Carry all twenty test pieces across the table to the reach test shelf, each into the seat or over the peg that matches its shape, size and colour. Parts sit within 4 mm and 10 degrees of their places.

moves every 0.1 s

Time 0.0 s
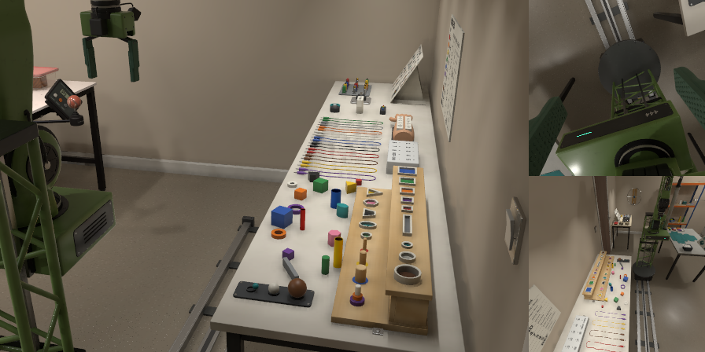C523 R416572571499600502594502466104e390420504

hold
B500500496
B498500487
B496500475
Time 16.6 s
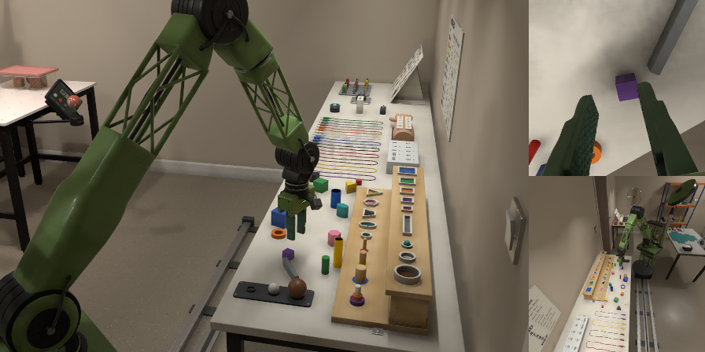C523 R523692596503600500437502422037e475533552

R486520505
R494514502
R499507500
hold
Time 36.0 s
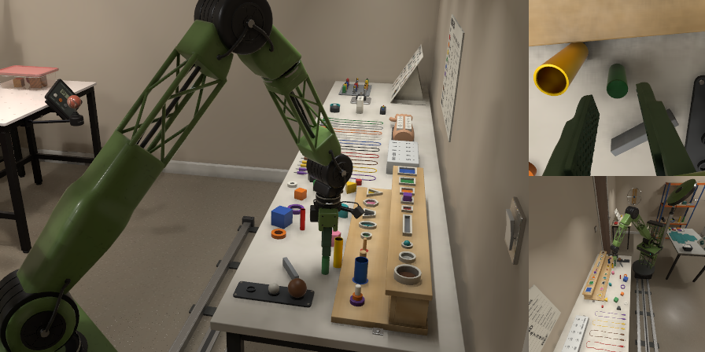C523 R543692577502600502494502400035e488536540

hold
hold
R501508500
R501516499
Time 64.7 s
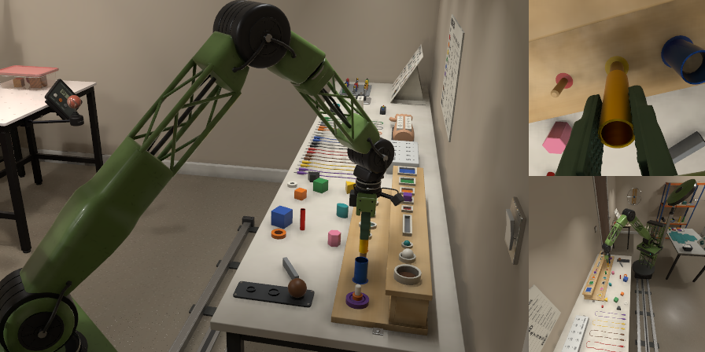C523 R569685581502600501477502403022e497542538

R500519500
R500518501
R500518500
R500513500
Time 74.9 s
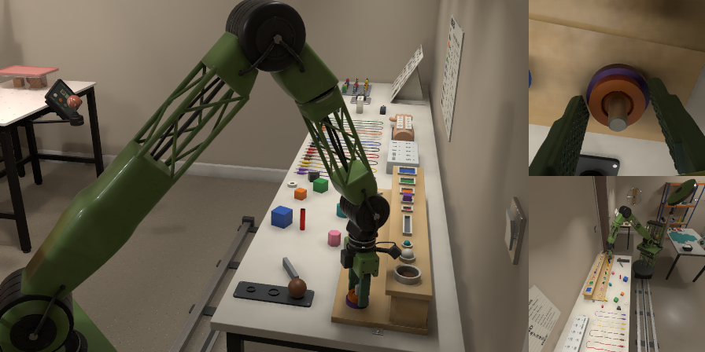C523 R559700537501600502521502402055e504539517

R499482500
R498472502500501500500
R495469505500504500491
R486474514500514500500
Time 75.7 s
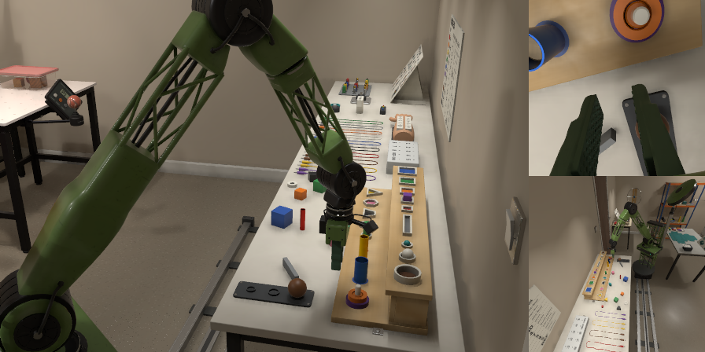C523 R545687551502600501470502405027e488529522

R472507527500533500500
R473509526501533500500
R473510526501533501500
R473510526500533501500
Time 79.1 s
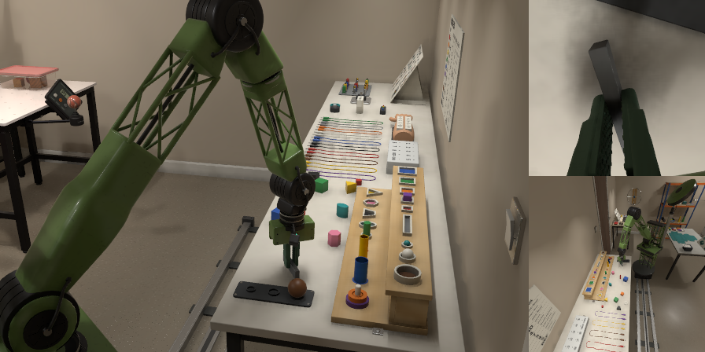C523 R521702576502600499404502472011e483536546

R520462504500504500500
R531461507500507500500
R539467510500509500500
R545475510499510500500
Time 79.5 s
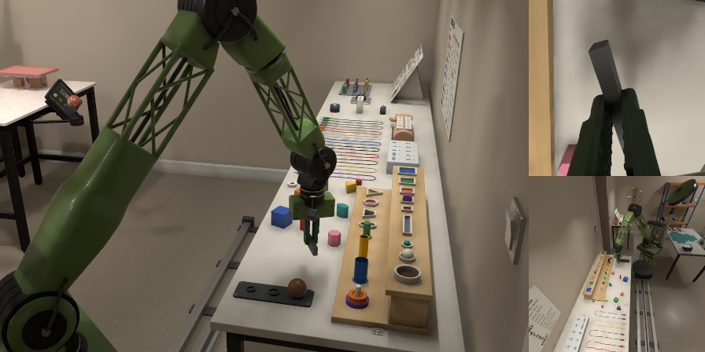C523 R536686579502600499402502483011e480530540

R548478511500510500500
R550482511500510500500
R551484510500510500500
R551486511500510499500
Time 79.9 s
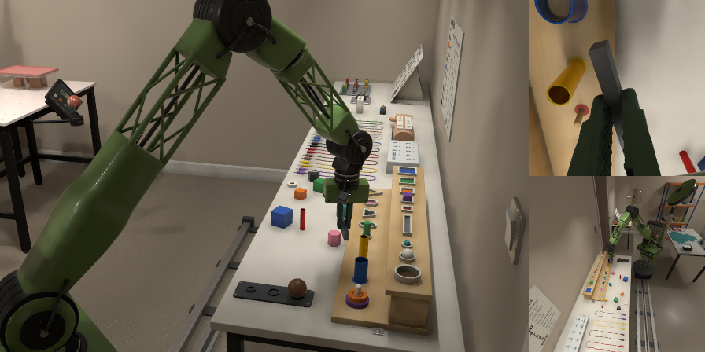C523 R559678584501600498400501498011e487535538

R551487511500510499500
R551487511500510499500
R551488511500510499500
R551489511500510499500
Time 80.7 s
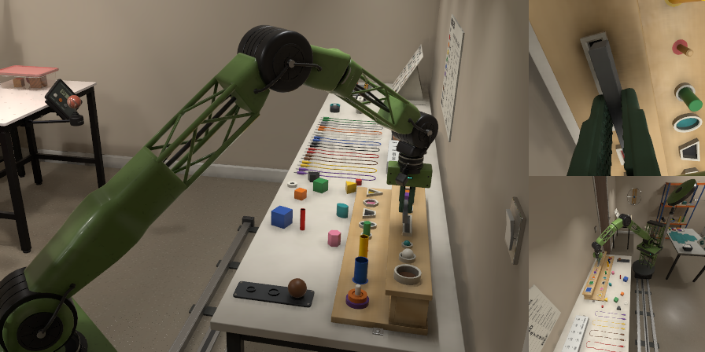C523 R600671592501600498403502523011e509555541

R509510502
R502506501
hold
R500500500
hold
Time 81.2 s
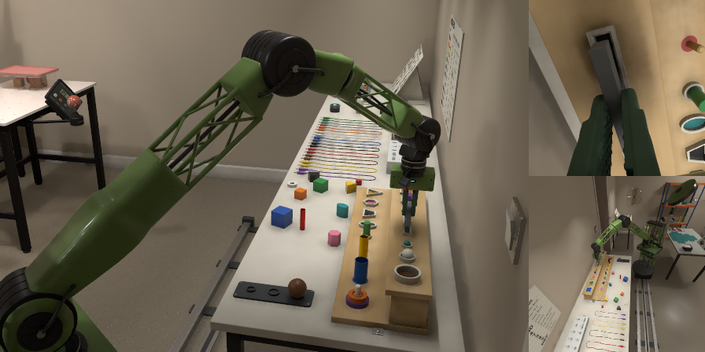C523 R601674592502600498403502523011e511558542

R500501499
R500505499
R500510499
R500512499
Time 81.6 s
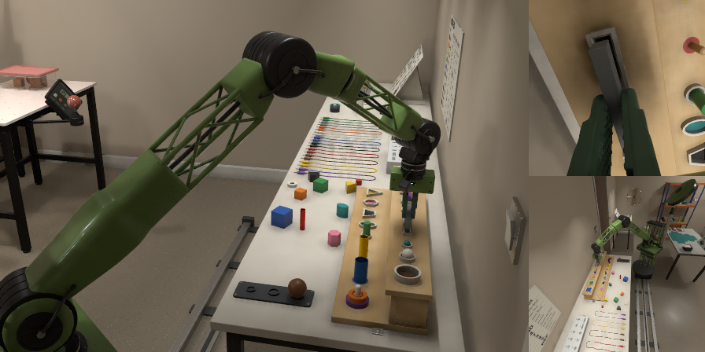C523 R601676592502600498403502523011e511559542

R500510499
R500507500
R500505500
hold
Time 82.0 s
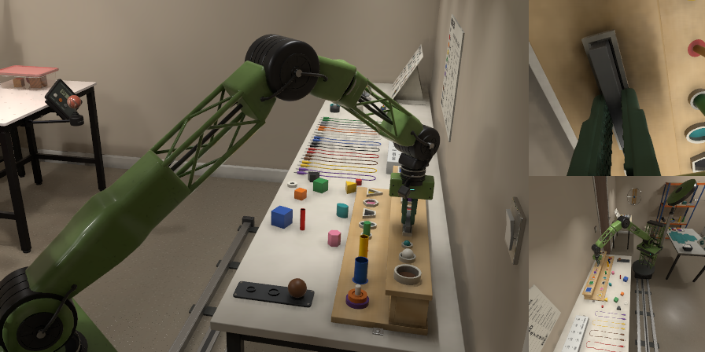C523 R601680592502600498403502523011e512560543

hold
R500500500500500500514
R500500500500500500510
hold
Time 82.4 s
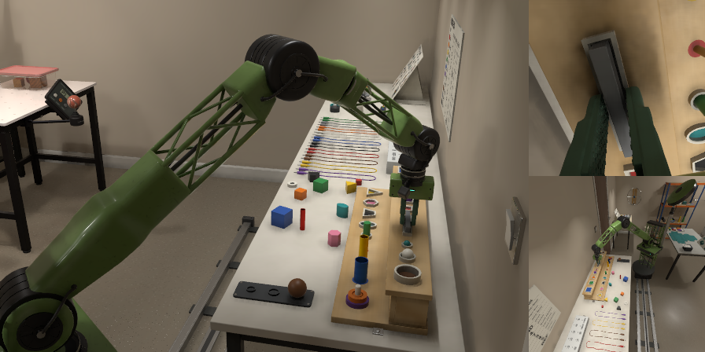C523 R601680592502600498403502523021e512560543

hold
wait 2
R500493501
R498484502500500500505
R490478507500499500500
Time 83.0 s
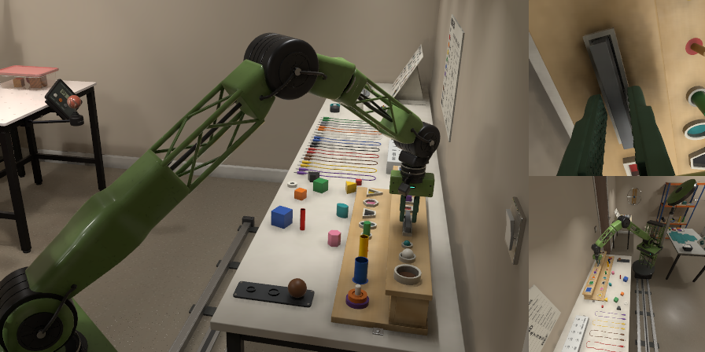C523 R601678592502600498403502523021e511559543

R481478513500496500505
R470486521500490500500
R462495527500486500503
R459503529500484500500
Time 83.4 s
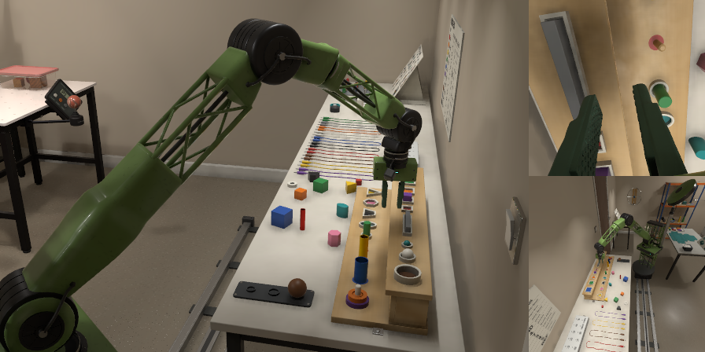C523 R588670601502600498400502509030e502552546

R459508530500483501500
R458510529500483501500
R458511529500483500500
R459511529500482500500
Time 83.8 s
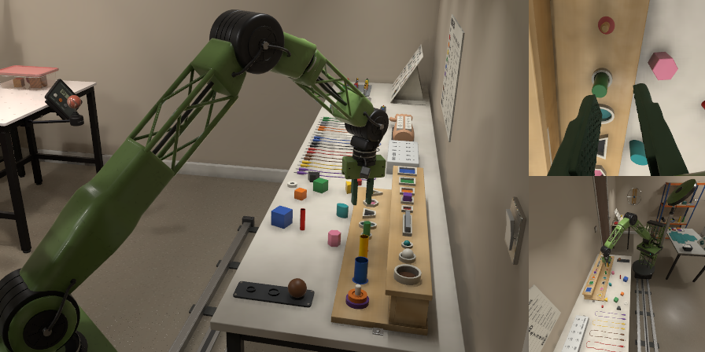C523 R569674614503600499401502483030e493548554

R459512530500483500500
R458511530500483501500
R458510530500483501500
R459511530500483500500
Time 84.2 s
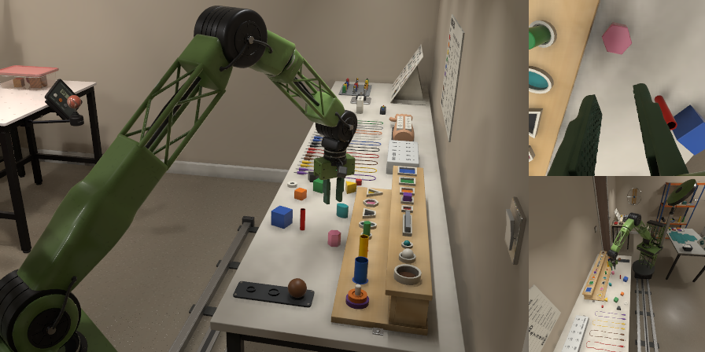C523 R551679627502600499410502457030e484547564

R459511529500484500500
R463512525500488500500
R471513521501492500500
R482512513
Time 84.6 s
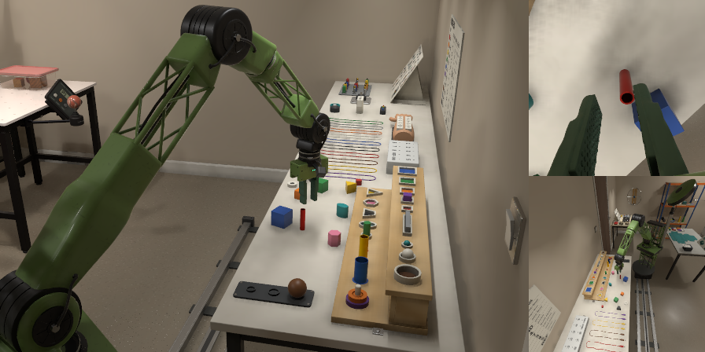C523 R535685639503600500419502441030e476548572

R491509507500499501500
R497505503
hold
hold
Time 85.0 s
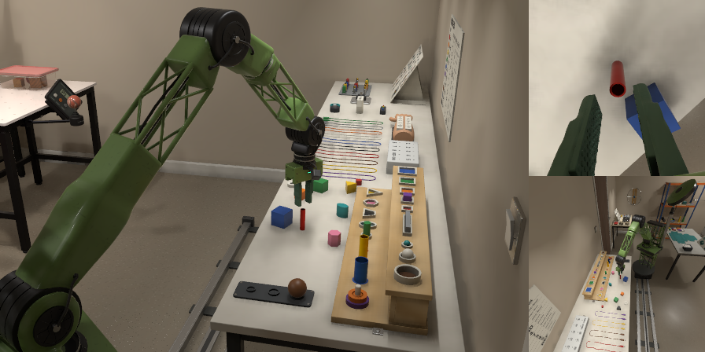C523 R532687641502600500420502440030e476549574

R500508499
R500516498
R500520499
R500517500
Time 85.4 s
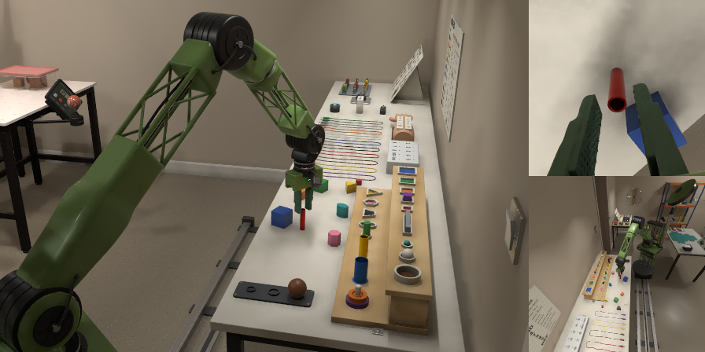C523 R532694640502600500420502440030e477552576

R500517500
R500518500
R500514500
R500507500
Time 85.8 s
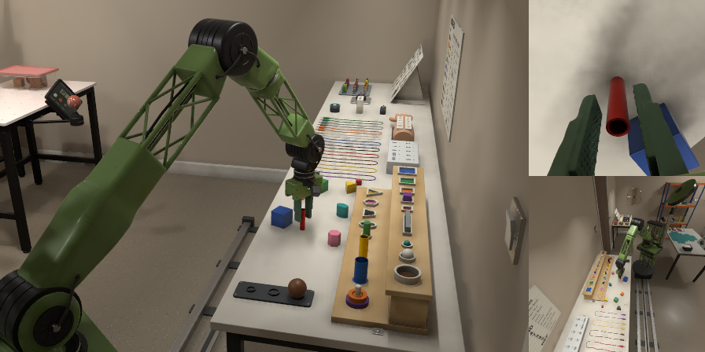C523 R532700640502600500420502440030e480556578

R500502500
hold
R499500500500500500478
hold
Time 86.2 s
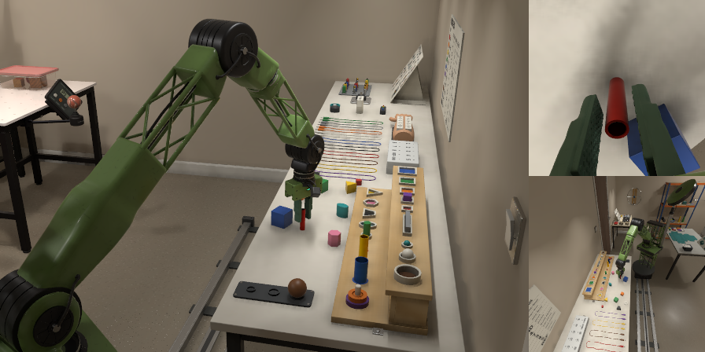C523 R532701640502600500420502440023e480556578

R500500500
hold
hold
hold
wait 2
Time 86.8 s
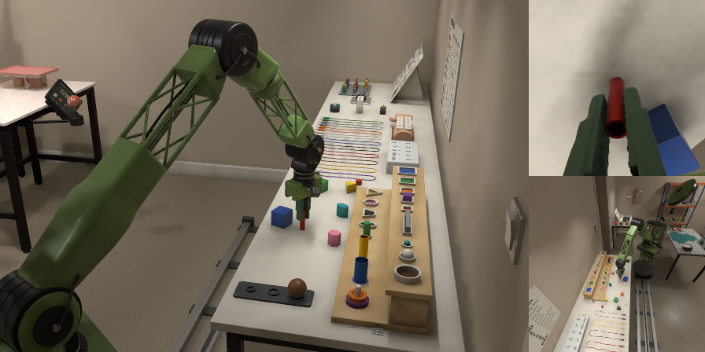C523 R532701640502600500420502440014e480556578

R500493500
R501485499
R507475492
R515471485
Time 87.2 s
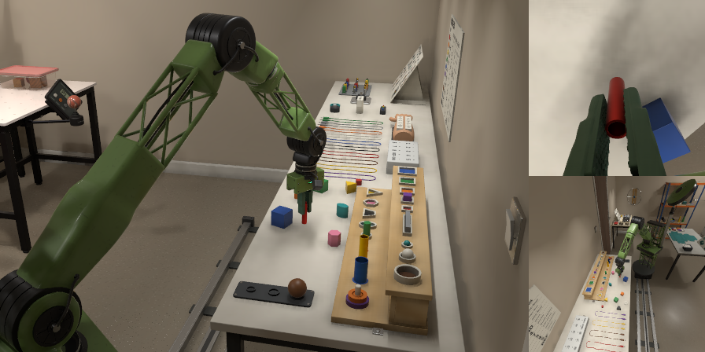C523 R534693638502600500420502440014e479552575

R524473476
R531479470
R535485467
R535489466
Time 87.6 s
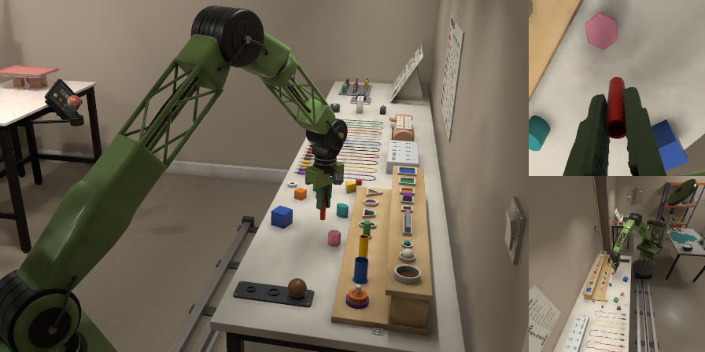C523 R548684625502600500420502440014e483547565

R536492466
R536493466
R536495466
R535495466
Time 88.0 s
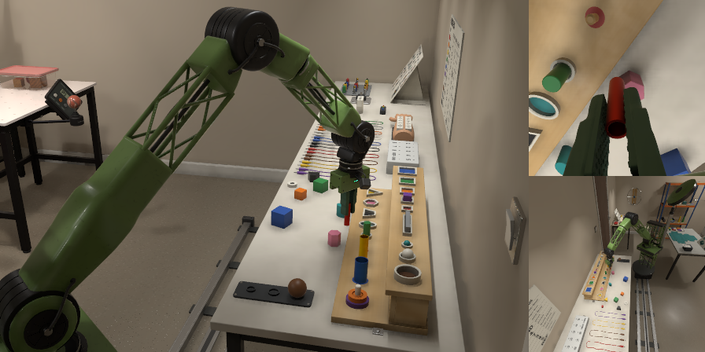C523 R564681610502600500420502440014e492547555

R531497470
R525500475
R516504484
R507507492
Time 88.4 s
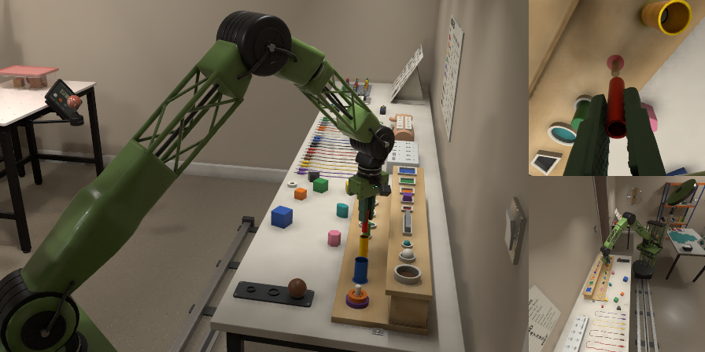C523 R573682600502600500420502440014e498549548

R502505498
R501502499
hold
hold
R500508501
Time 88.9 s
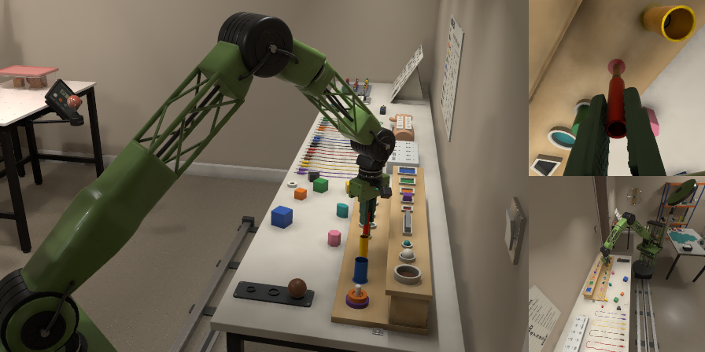C523 R574683600502600500420502440014e499549548

R500516501
R500520501
R500518500
R500519500
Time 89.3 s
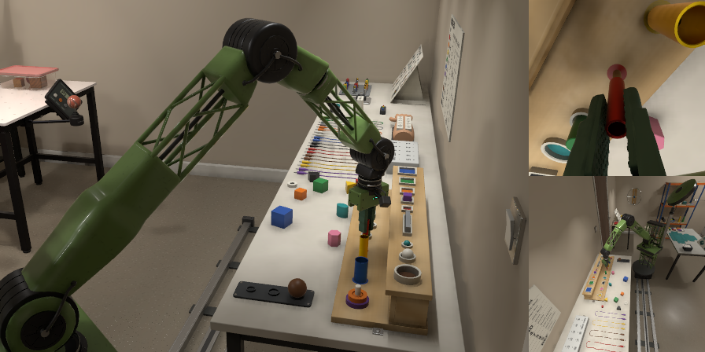C523 R574689600502600500420502440014e501553550

R500519500
R499512500
R500505500
hold
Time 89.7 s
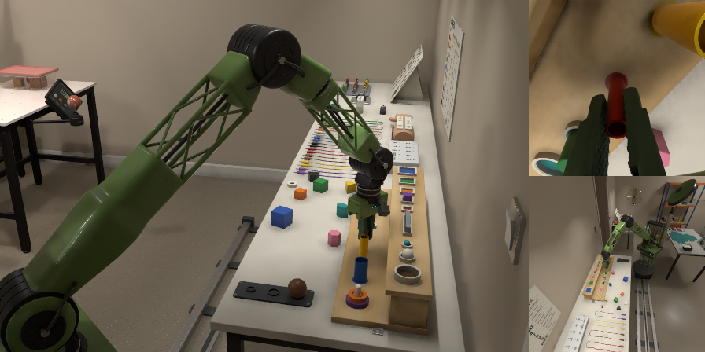C523 R574696600502600500420502440014e503556552

R500501500
hold
hold
R500500500500500500514
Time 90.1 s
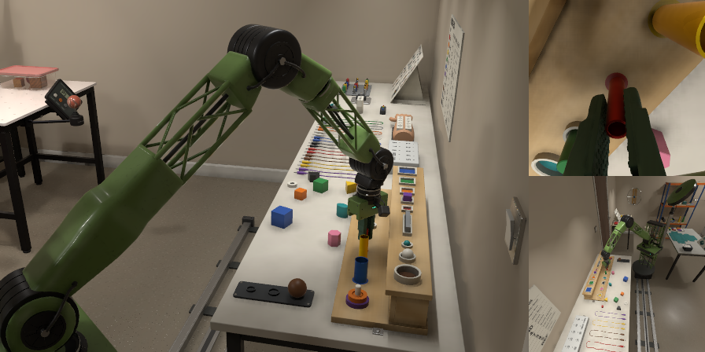C523 R574696600502600500420502440015e503556552

R500500500500500500511
hold
hold
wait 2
R500491500
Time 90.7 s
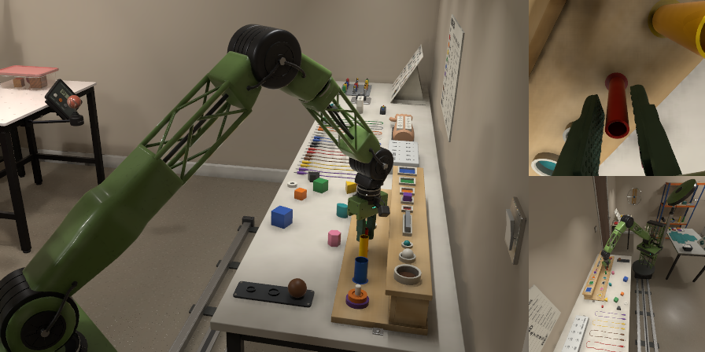C523 R574696600502600500420502440026e503556552

R500481500
R498471502500496500500
R495468505500490500510
R486478513500480500500
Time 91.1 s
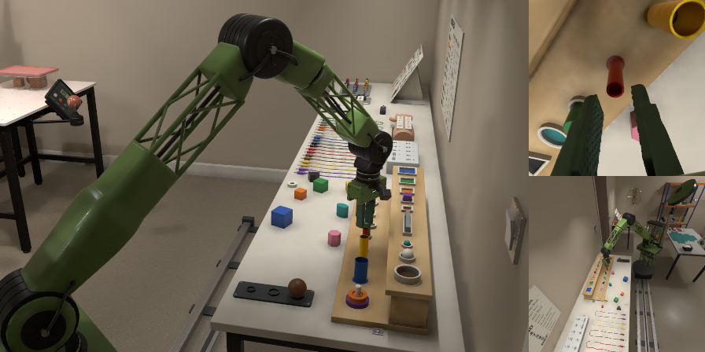C523 R572684602503600500427502431032e499550549

R477492520500471500520
R472506524500466500500
R471513524500465500500
R473518523500467500500
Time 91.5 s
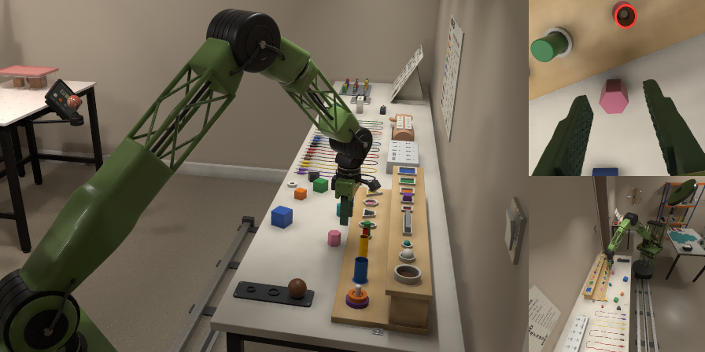C523 R559687612502600501471502404047e492548556

R477520520500470500500
R485517513500481500500
R493514506500493500500
R498507502
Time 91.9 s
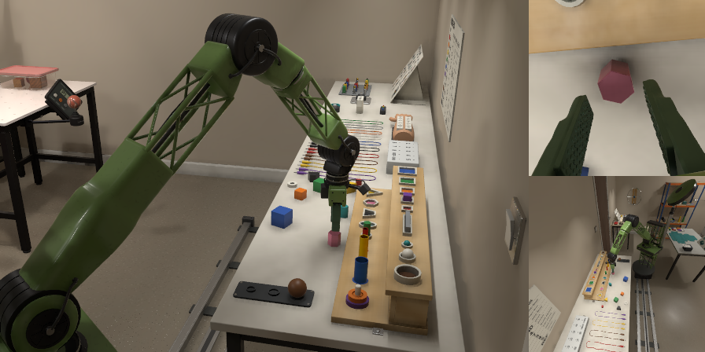C523 R554694616502600502494502400047e491551561

hold
R500499500500500500500
R500500500
R500502500
R500510500
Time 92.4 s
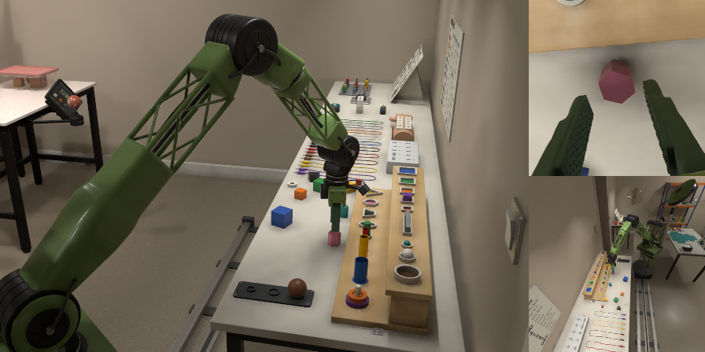C523 R554694617502600502494502400047e491552562

R500519500
R500523500
R500521500
R501514500
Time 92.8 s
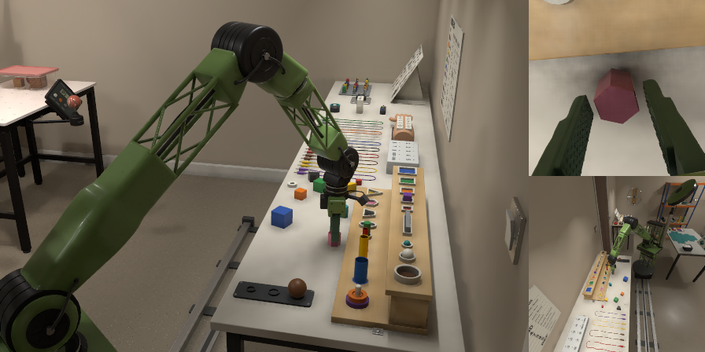C523 R554703617502600502494502400047e494557564

R500508500
R500503500
R500501500
R500500500500500500477
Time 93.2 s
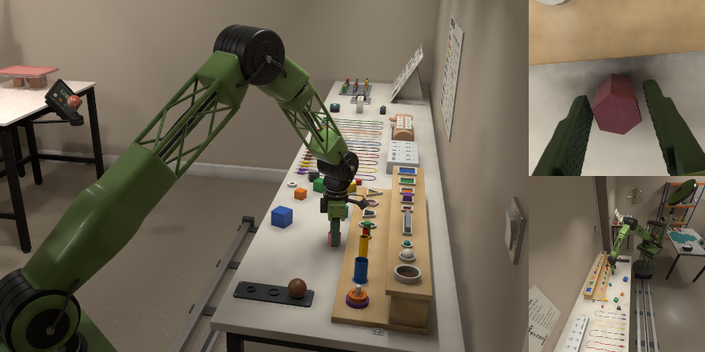C523 R554705616502600502494502400047e495558565

R500500500
hold
hold
hold
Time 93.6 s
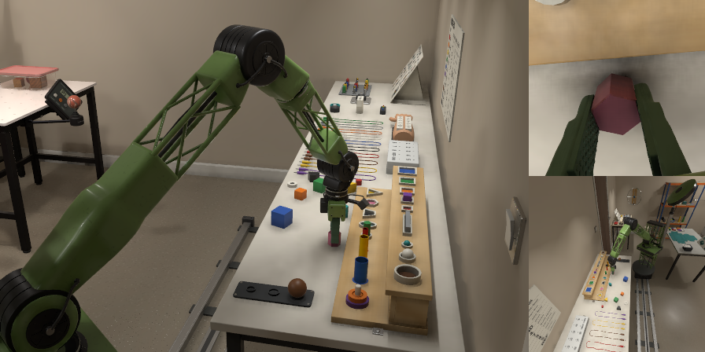C523 R554705616502600502494502400032e495558565

hold
hold
R500500500500500500490
hold
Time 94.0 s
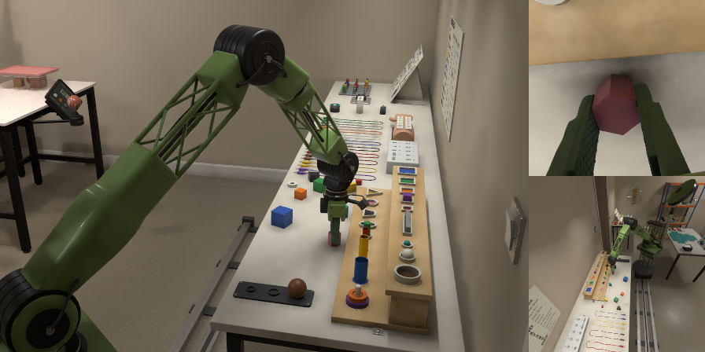C523 R554705616502600502494502400031e495558565

hold
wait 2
R500495500
R501488500
R503478499500504500500
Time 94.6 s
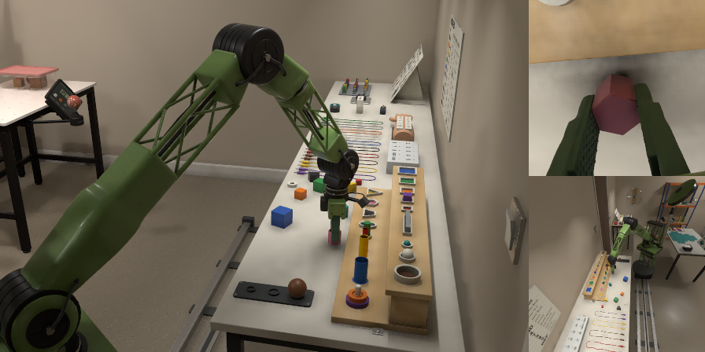C523 R554703617502600502494502400031e494556564

R505472497500509500500
R508471496500511500500
R511477496500510501500
R510485497500506501500
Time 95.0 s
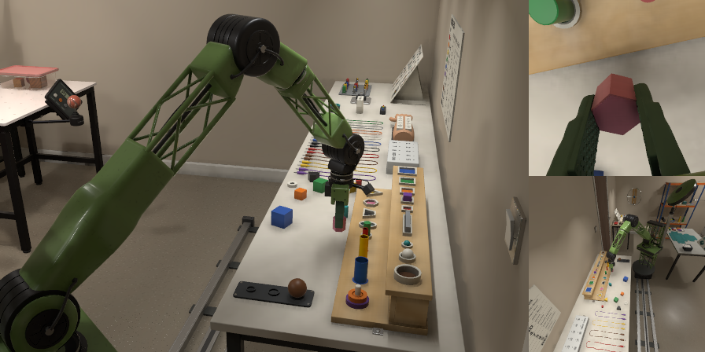C523 R557691615502600501479502402031e492551560

R507491498500503500500
R503496499
hold
hold
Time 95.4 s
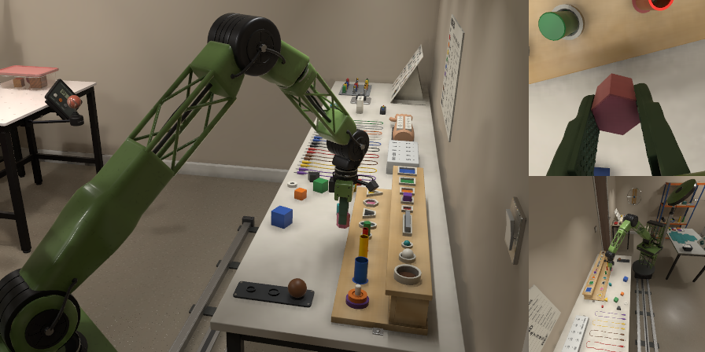C523 R559689615502600501477502403031e492551559

hold
B502502500
B509507500
R500500500 B519514500
B529522500
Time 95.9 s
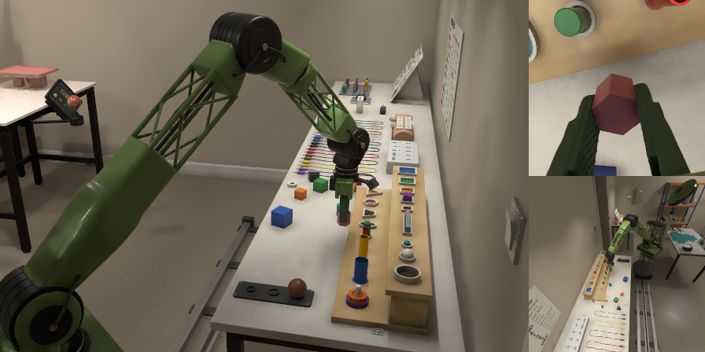C523 R561689619502600502477502403031e494551564

B536529501
B542534501
B547536500
B550538500
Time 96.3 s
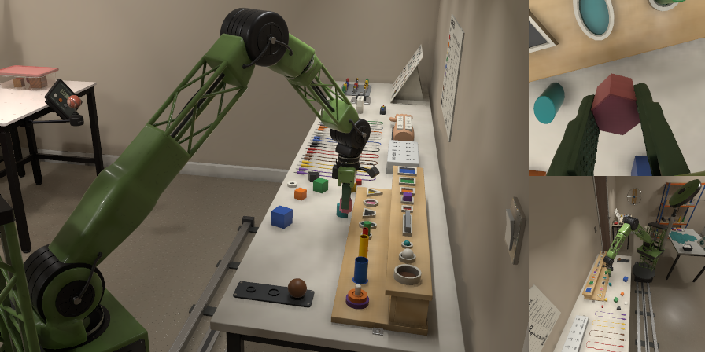C523 R565689642502600501477502403031e499551586

B549539500
B547537500
B544533500
B539530500
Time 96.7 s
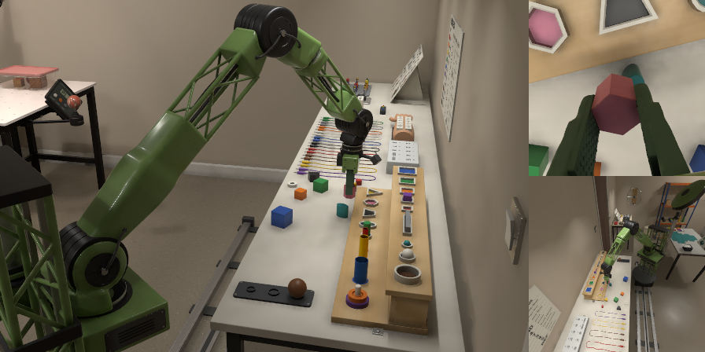C523 R572689668502600501477502403031e505551612

B531525501
B523518501
B514510500
hold
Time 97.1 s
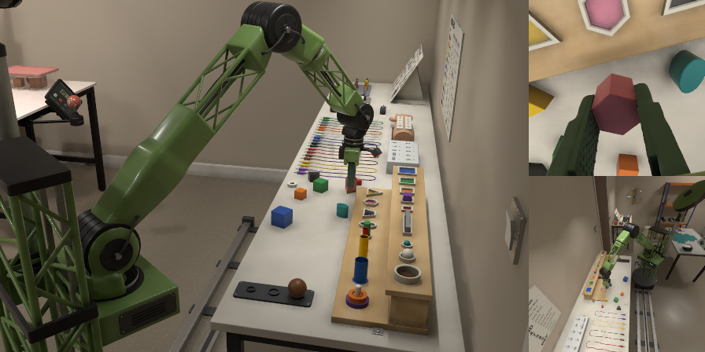C523 R575689682502600501477502403031e508551626

hold
hold
hold
hold
